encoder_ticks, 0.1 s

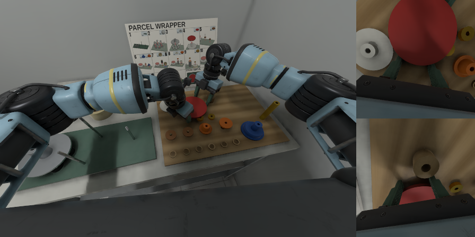R joints 111 25 -82 66 -86 90 -91, 605 -151 22, -16 18 -97, -76 -65 0, 61. L joints 112 12 -90 93 -108 75 -147, 517 -51 23, 19 -22 -96, -75 -66 0, 60. Torso joints 351. Base. Head -5 54. Camera 206 -6 441, 58 -5 -81, -8 -100 0
3311,2331,1115,2797,1069,3070,1017,61,3326,2187,1028,3110,824,2901,381,60,351,0,0,2048,1996,2667

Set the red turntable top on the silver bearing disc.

3310,2330,1116,2804,1073,3070,1023,61,3327,2184,1030,3104,822,2897,380,60,351,0,0,2048,1996,2667
